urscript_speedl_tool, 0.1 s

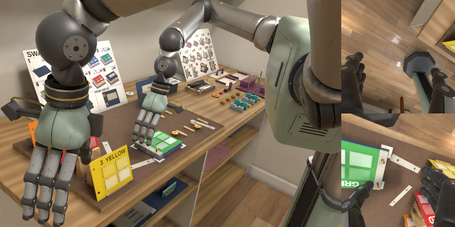R -4 509 884, -13 96 -25, -25 -28 -93, 94, tips 0 -59 145, 23 52 147, 0 53 147, -23 52 147. L -122 341 409, 0 100 0, 16 0 99, 126, tips 0 76 145, 23 -74 147, 0 -74 147, -23 -74 147. Base. Camera 610, 6 43 90, 99 -14 0

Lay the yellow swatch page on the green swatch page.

speedl(in_tool([-0.017, 0.054, 0.004, -0.48, -0.16, -0.73]), a=5) # right
rq_move(99) # right
set_thumb([0.000, 0.031, 0.002]) # right
set_index([0.000, -0.041, 0.002]) # right
set_middle([0.000, -0.029, 0.002]) # right
set_ring([0.000, -0.032, 0.002]) # right
speedl(in_tool([0.000, 0.000, 0.000, 0.00, 0.00, 0.00]), a=5) # left
rq_move(0) # left
set_thumb([0.000, 0.000, 0.000]) # left
set_index([0.000, 0.000, 0.000]) # left
set_middle([0.000, 0.000, 0.000]) # left
set_ring([0.000, 0.000, 0.000]) # left
set_base([0.000, 0.000, 0.00])
